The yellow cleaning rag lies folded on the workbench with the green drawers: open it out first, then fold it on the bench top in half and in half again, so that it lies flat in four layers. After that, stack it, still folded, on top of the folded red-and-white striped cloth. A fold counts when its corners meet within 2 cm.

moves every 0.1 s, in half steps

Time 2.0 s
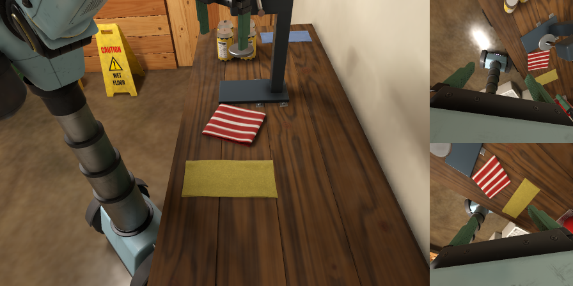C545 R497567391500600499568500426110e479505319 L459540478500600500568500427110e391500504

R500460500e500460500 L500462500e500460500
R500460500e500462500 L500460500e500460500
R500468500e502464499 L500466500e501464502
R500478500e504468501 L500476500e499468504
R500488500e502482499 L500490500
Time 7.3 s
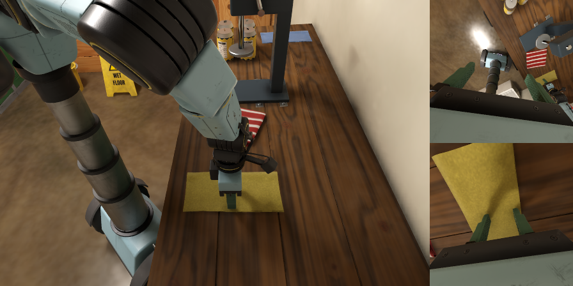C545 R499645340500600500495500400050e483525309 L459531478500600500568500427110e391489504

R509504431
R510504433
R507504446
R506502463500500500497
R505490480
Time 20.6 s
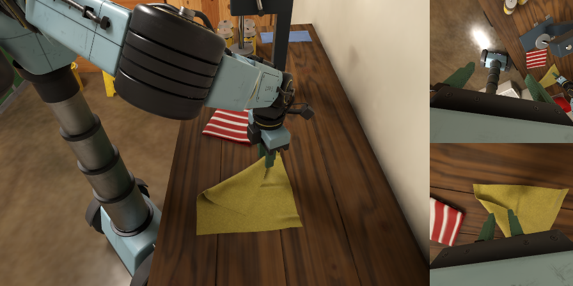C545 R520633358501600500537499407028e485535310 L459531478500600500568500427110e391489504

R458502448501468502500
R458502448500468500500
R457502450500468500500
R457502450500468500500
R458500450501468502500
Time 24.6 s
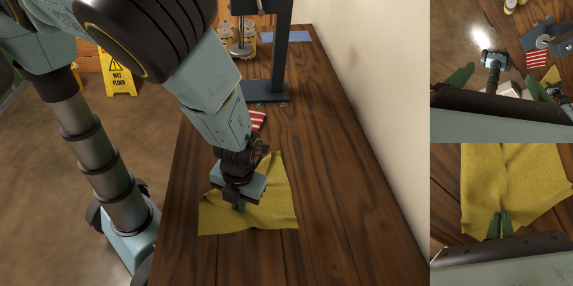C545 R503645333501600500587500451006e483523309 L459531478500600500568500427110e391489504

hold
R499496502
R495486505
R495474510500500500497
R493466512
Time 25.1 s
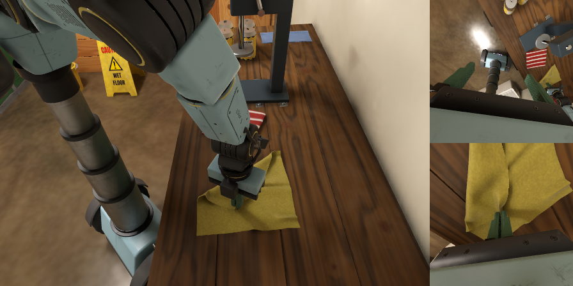C545 R502641335500600500587500451002e483520310 L459531478500600500568500427110e391489504

R493470512
R496478507
hold
R501498502501500502509
hold
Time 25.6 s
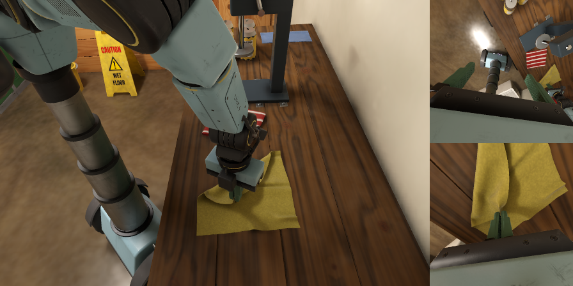C545 R501637336500600500587500451003e482516310 L459531478500600500568500427110e391489504

hold
hold
hold
R493492510500510500490
R486484523500522500500
R479476537499534498500
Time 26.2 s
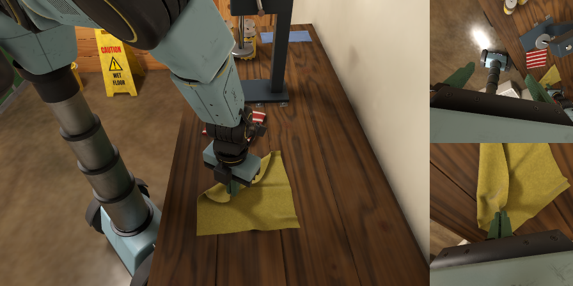C545 R499635339500600500581500442002e482515310 L459531478500600500568500427110e391489504

R472472548500546500500
R468476555500552500500
R465484558500554500500
R463498560500554500500
R463510560502552501500
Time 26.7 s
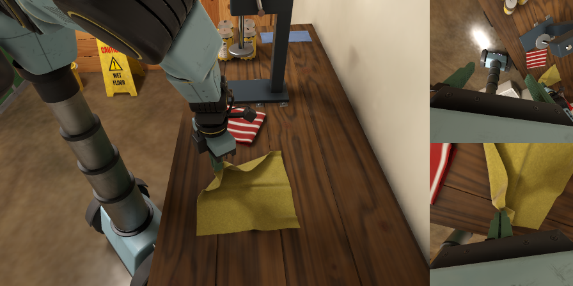C545 R489631355500600500544500410002e481518308 L459531478500600500568500427110e391489504

R463524560502552501500
R465536558500552500500
R465542554500546500500
R470542548500536500500
R480534533500522500500
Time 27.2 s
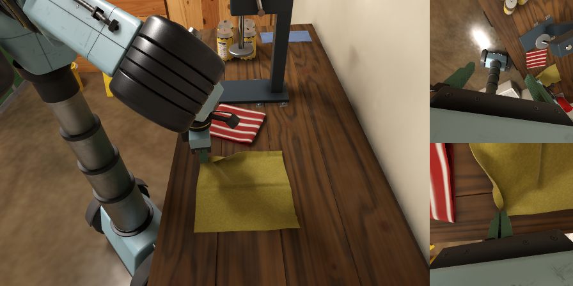C545 R480641369500600500506500400002e484540310 L459531478500600500568500427110e391489504

R488524518500512500518
R493512506
R499504502
hold
R500498500502500499497
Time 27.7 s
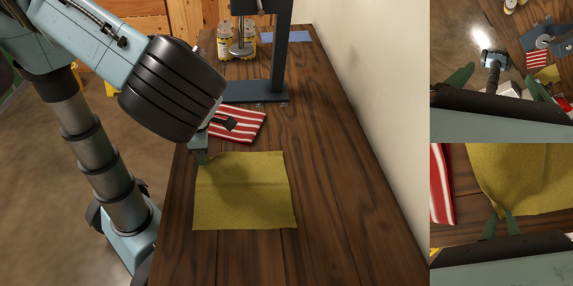C545 R480644371500600500502500400020e484545311 L459531478500600500568500427110e391489504

R501484496
R500472485502500499496
R498476463508498500500
R496492443513498501500
R496514449511500501500
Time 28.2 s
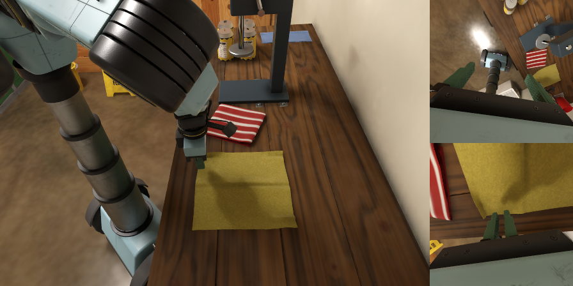C545 R479640362500600507503507400013e483532309 L459531478500600500568500427110e391489504

R497532470507500502500
R500532485
R501522498500500500514
R498512507496500499500
R499504513494500500521
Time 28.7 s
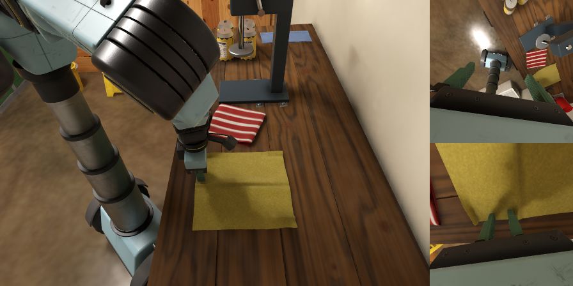C545 R479645360500600507503507400034e483534308 L459531478500600500568500427110e391489504

R501502516494500500500
R501502516494500500515
R501502518
R501502516498500501515
R501502516
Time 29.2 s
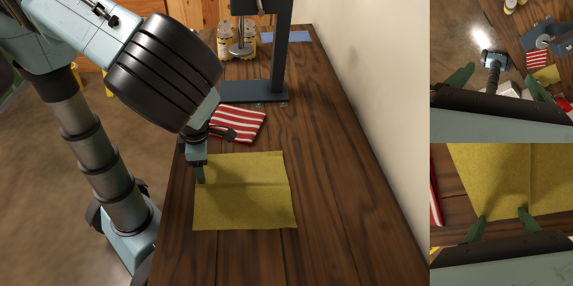C545 R479645365499600503503503400070e484539309 L459531478500600500568500427110e391489504

R501502516499500498515
R499502519
R501500516500500500490
R501484512500500500490
R506466507500500500490
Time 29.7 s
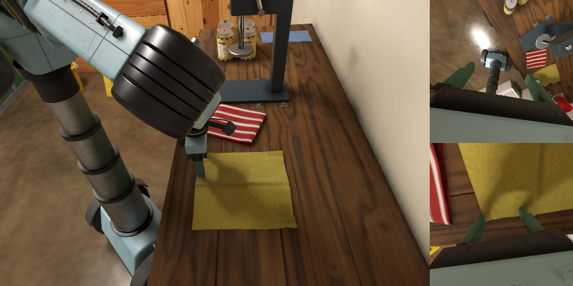C545 R479643368500600502503502400075e484542310 L459531478500600500568500427110e391489504

R517448508498502501460
R530442504496500499460
R550460477498500501471
R567486450500500500500
R574500437500500500500
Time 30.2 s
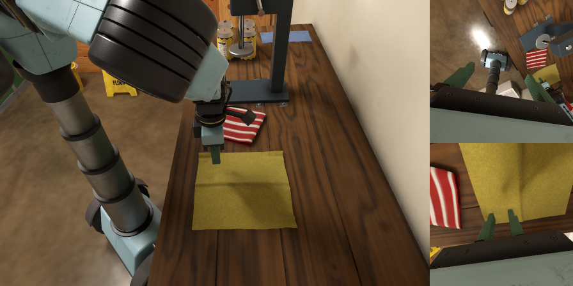C545 R492633362500600500502500400028e483529309 L459531478500600500568500427110e391489504

R574504431
R575506428
R574506431
R574504431498498501500
R574504431
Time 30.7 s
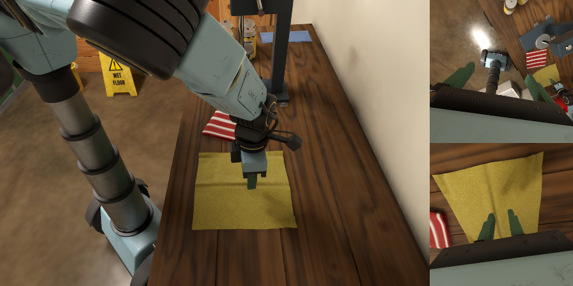C545 R513634343500600500503500400028e482522308 L459531478500600500568500427110e391489504

R574504431
R571508434
R557520446
R544532458
R530534473
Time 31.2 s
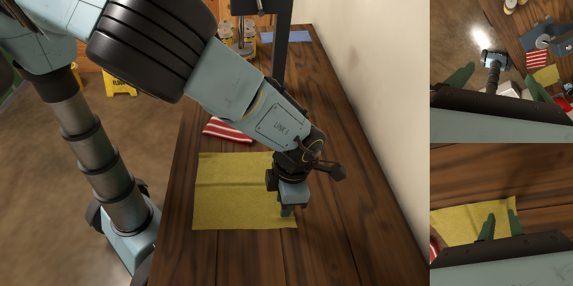C545 R529640328500600501503501400028e483529309 L459531478500600500568500427110e391489504

R518528482
R510516491
hold
hold
R500500500
R499502498500502500500
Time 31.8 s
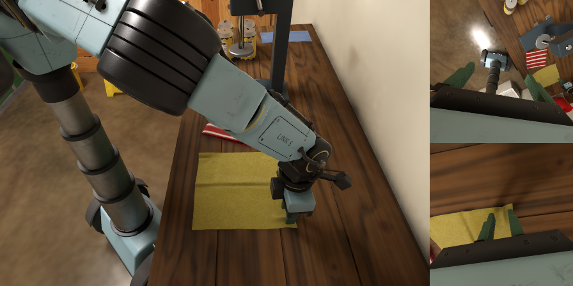C545 R531643327500600500503500400028e484533309 L459531478500600500568500427110e391489504

R503510495500506500500
R505516495500510500500
R503512495
R501506498
R500506500
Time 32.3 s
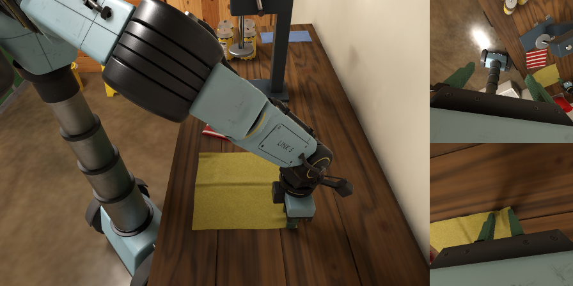C545 R531645326500600500498500400028e484536309 L459531478500600500568500427110e391489504

R500506500
R500506500
R500506500500500500490
R501506502500500500490
R499506504500498500490
R499506504500500500500
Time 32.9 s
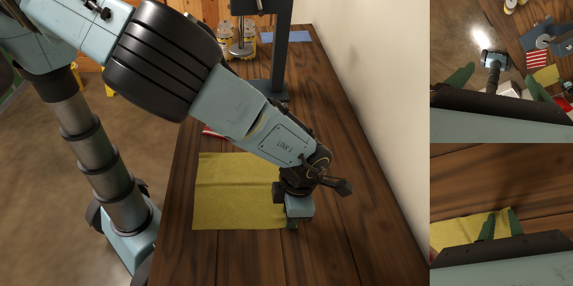C545 R531645326500600500499500400028e484536309 L459531478500600500568500427110e391489504

R500506506
R499506504501500502491
R499506504501498502491
R499506502498500501495
R499506504500500500495
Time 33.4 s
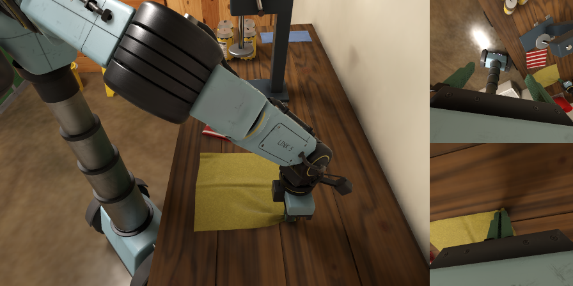C545 R531645327500600500498500400003e484537310 L459531478500600500568500427110e391489504

hold
hold
hold
R500492508
R500478515
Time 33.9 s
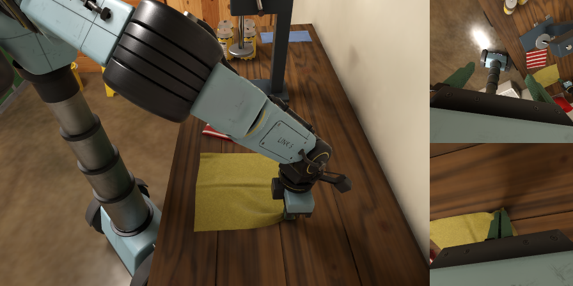C545 R531644328500600500498500400002e484536310 L459531478500600500568500427110e391489504

R502460522
R503444530
R503440541
R505444553
R504458563
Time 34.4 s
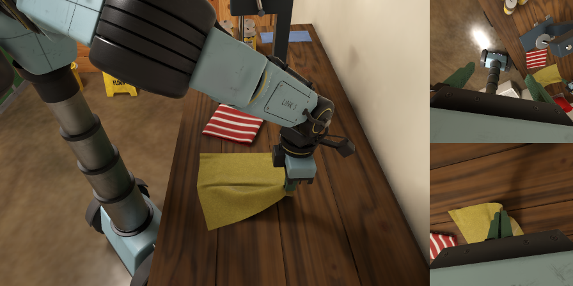C545 R532630339500600500498500400002e483528309 L459531478500600500568500427110e391489504

R504470572
R502488579500502500500
R502506580
R502522580
R503534574
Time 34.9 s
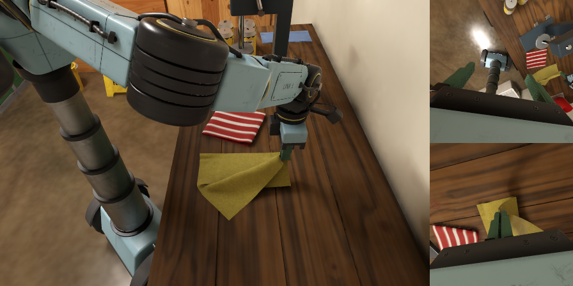C545 R532630361500600500498500400002e486540312 L459531478500600500568500427110e391489504

R501540568
R501540562
R501532546
R501522527
R499512513
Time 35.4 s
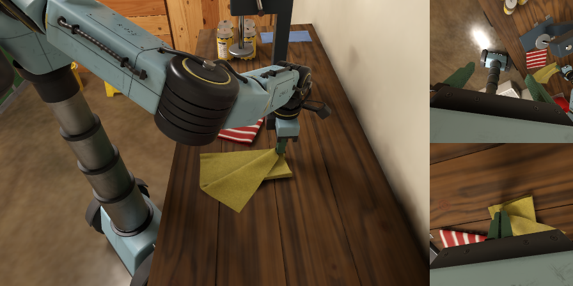C545 R533639373500600500498500400002e489556320 L459531478500600500568500427110e391489504

R499504504
hold
hold
R504508499500496500500
R507518496500494500500
R507522496500494500500
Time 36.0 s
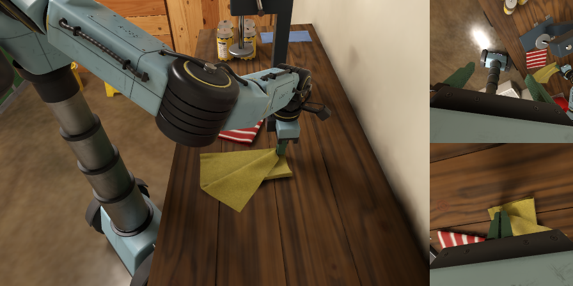C545 R534641373500600500501500400002e489557321 L459531478500600500568500427110e391489504

R507522496500496500518
hold
R500504500
hold
hold
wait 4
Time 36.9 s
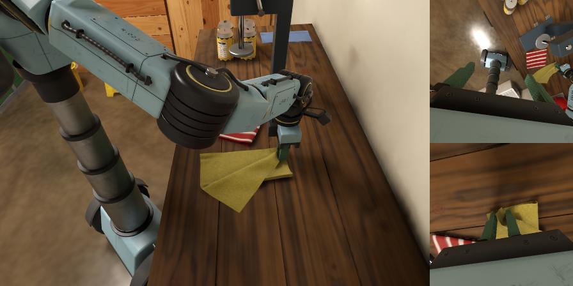C545 R534643373500600500502500400020e489559322 L459531478500600500568500427110e391489504

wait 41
R500498500500500500497
R501482498500500500496
R503470489502500499494
R504476463508500500500
R504492441513498501500
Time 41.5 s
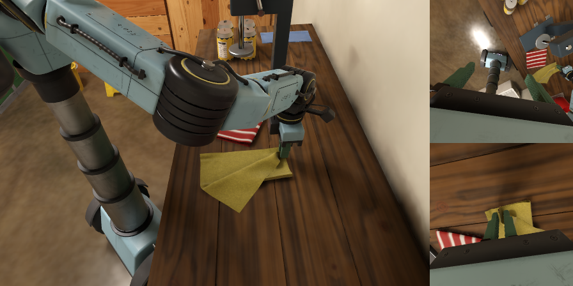C545 R535639369500600503502503400012e488554318 L459531478500600500568500427110e391489504

R504514447511500501500
R501532468506500500500
R501532487
R500522500500500500515
R500512506498500501500
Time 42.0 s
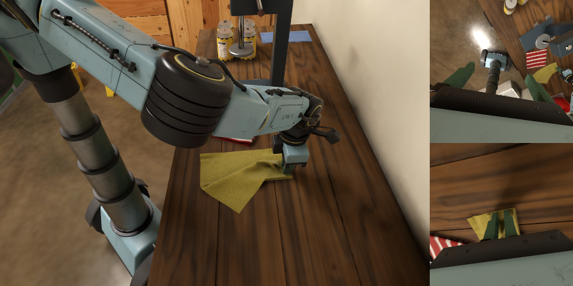C545 R536645362500600508503508400019e487552316 L459531478500600500568500427110e391489504

R499504513494500500522
R498504515492500500500
R499504517494500500515
R499504517
R498504515498500501515
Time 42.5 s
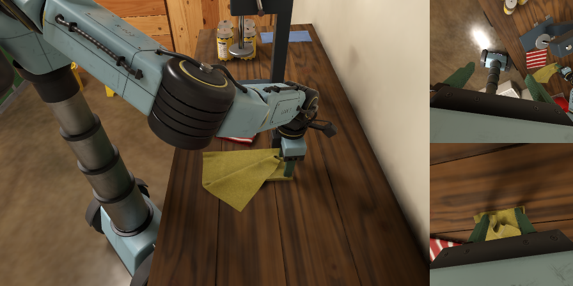C545 R536645365500600503503503400056e487556318 L459531478500600500568500427110e391489504

R499504517
R501504516498500501515
R499504519
R499500517500500500490
R498486513500500500490
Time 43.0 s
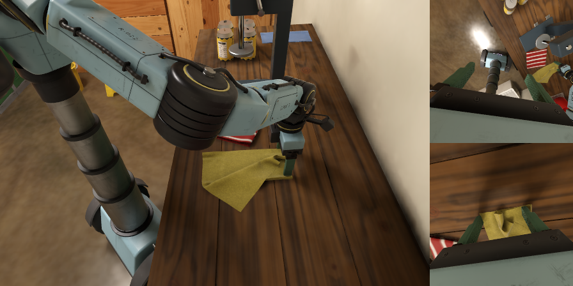C545 R535645370500600502503502400080e488558321 L459531478500600500568500427110e391489504

R497466511500496500490
R488446518498488501490
R476440524498478501460
R465462502498474501464
R459486472498472501500
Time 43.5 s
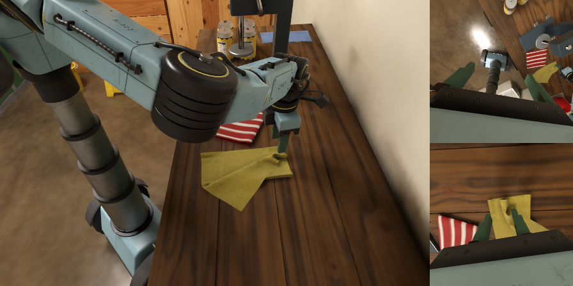C545 R530633373500600500517500401035e488551318 L459531478500600500568500427110e391489504

R454498457500472500500
R451500454500472500500
R452502456500472500500
R452502456501472502500
R453502453501472502500
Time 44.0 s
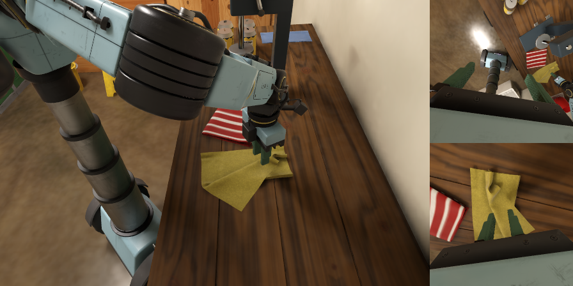C545 R517633361500600500543500410028e485535310 L459531478500600500568500427110e391489504

R453502453500472500500
R451500454500472500500
R451500454501472502500
R453502453501472502500
R454502455500472500500
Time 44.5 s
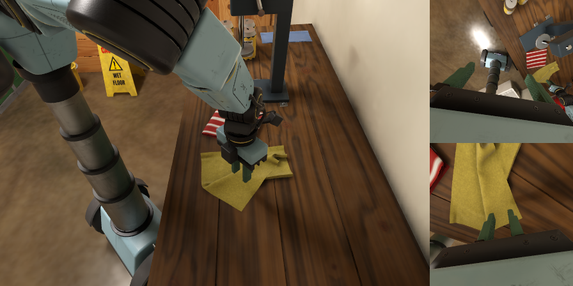C545 R504634348500600500565500424028e482520309 L459531478500600500568500427110e391489504

R460502462500476500500
R469502471500482500500e491482496
R484500486
hold
hold
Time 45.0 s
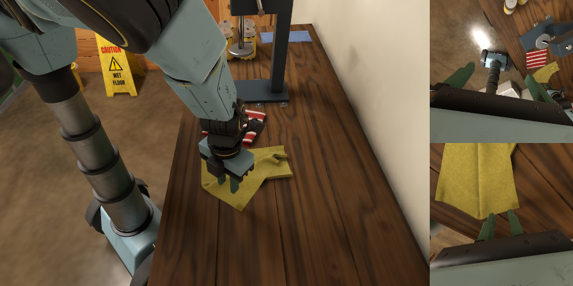C545 R497634341500600500575500434028e480515308 L459531478500600500568500427110e391489504

hold
hold
R501502498
R504512493500496500500
R509522489500494500500
R511528487500494500500
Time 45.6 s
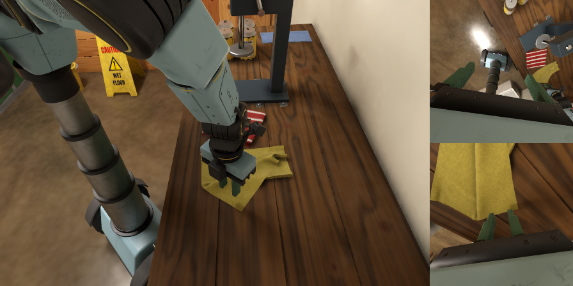C545 R498636340500600500576500435028e481517308 L459531478500600500568500427110e391489504

R511528487500494500500
R511528487498494501500
R509528489500494500500
R506526492500494500500
R501526496500494500500
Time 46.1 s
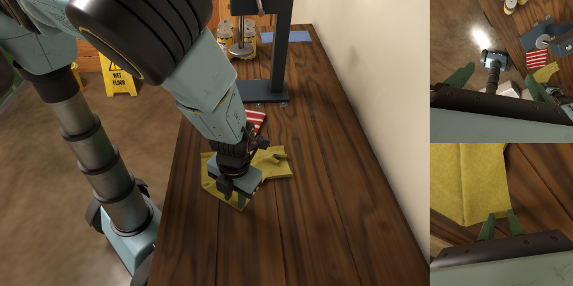C545 R501644337500600500580500440028e482524308 L459531478500600500568500427110e391489504

R501518498
R500508500500498500500
hold
R500506500
hold
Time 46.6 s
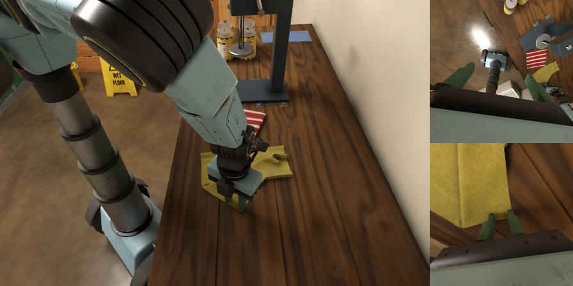C545 R501646337500600500581500442028e482525308 L459531478500600500568500427110e391489504

R500504500500500500490
R500504500500500500490
R498504501500498500490
R498504501500500500493
R496504501500502500492
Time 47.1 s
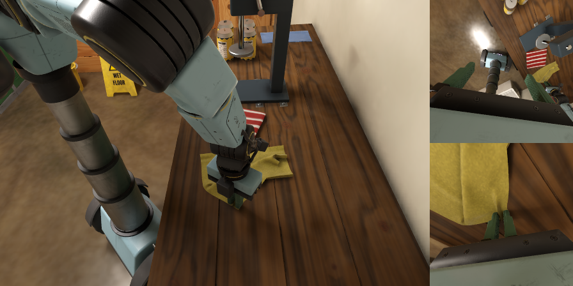C545 R501646337500600500581500442011e482525308 L459531478500600500568500427110e391489504

R496504501500500500494
hold
hold
R496504501
hold
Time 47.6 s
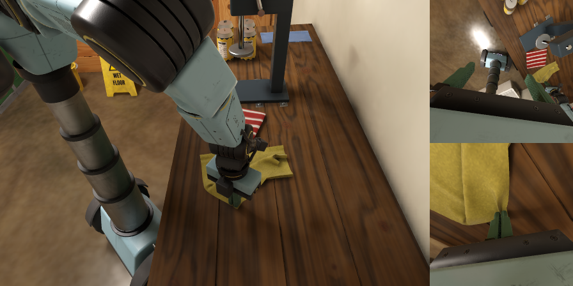C545 R501646337501600500582500442003e482525308 L459531478500600500568500427110e391489504

hold
hold
R495492505501504502500
R491480513501510502500
R490462522500518500500
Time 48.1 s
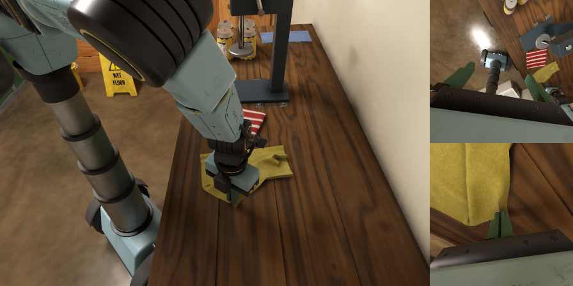C545 R499643339500600500578500438003e482523308 L459531478500600500568500427110e391489504

R485450534500526500500
R479450543500536500500
R473460551500544500500
R470474561500548500500
R469488565500548500500
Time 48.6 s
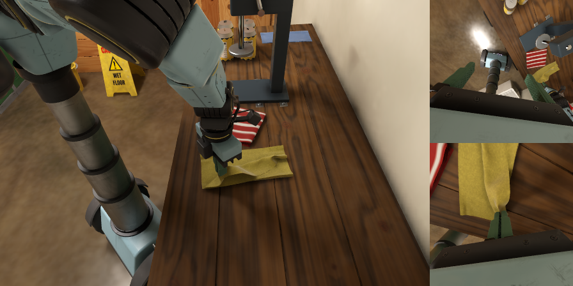C545 R492632353500600500550500413002e481519308 L459531478500600500568500427110e391489504

R467504566502548499500
R465518566502550499500
R466526564501546502500
R469526559501540502500
R475522545500528500500
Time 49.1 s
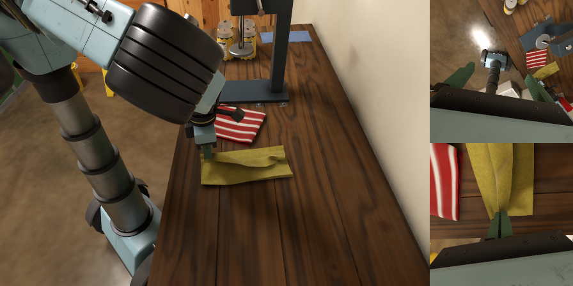C545 R483637369500600500511500401002e484537310 L459531478500600500568500427110e391489504

R484514530500516500500
R492506515502508499500
hold
R499500498500500500500
hold
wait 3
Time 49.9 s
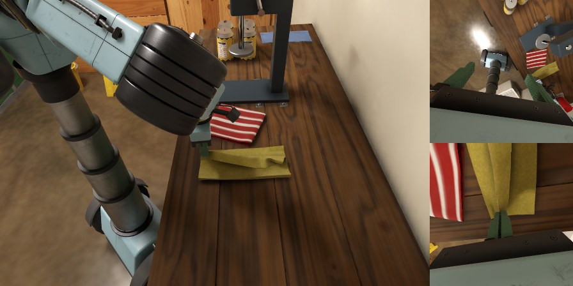C545 R482639372500600500506500400002e485542311 L459531478500600500568500427110e391489504

R496510499500502500500
R492518500
R490522501500502500500
R492520500500502500517
R496512499
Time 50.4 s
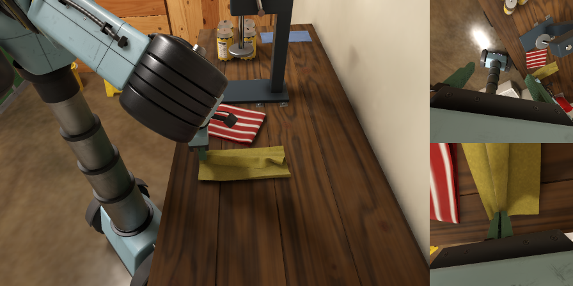C545 R480643372500600500504500400010e484546311 L459531478500600500568500427110e391489504

R498504501
hold
R500498500
R501484498
R501470489502500499495
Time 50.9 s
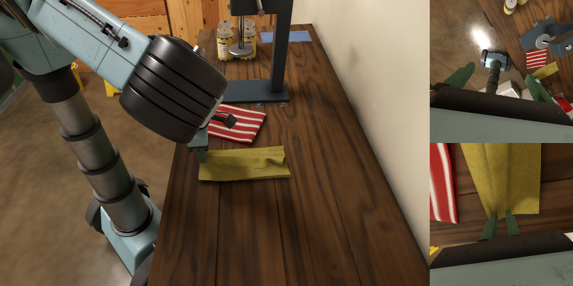C545 R480642372500600500504500400019e484545311 L459531478500600500568500427110e391489504

R500476465508500500500
R498492442513498501500
R497514447511498501500
R497530468507500502500
R499532488
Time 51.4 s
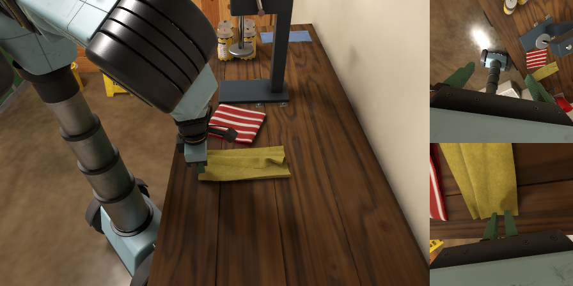C545 R479642361500600508504508400014e483532308 L459531478500600500568500427110e391489504

R499522498500500500513
R500510506496500499500
R499504513494500500524
R501502516494500500500
R501500516496500499515
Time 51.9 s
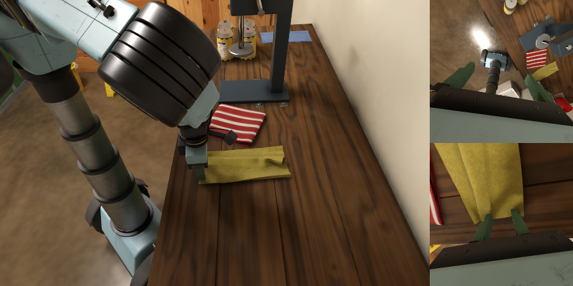C545 R479645363500600505504505400041e483537309 L459531478500600500568500427110e391489504

R499500517498500499500
R500502515498500499515
R501500516498500501500
R501500516498500501514
R499502517
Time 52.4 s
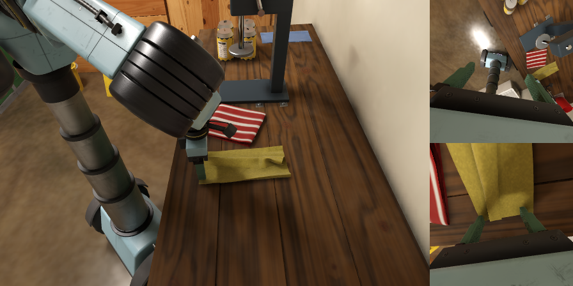C545 R479645368500600503504503400083e484542310 L459531478500600500568500427110e391489504

R498498515
R499486513500500500497
R501470512500500500490
R506454527498500499473
R512446540496502499462
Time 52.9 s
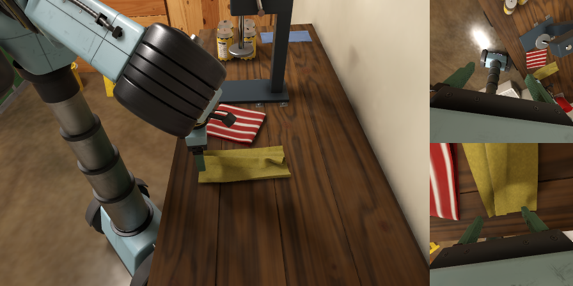C545 R479639372500600501504501400084e484542311 L459531478500600500568500427110e391489504

R525456530
R540476509498500501463
R551490489
R557496480500500500487
R557498475
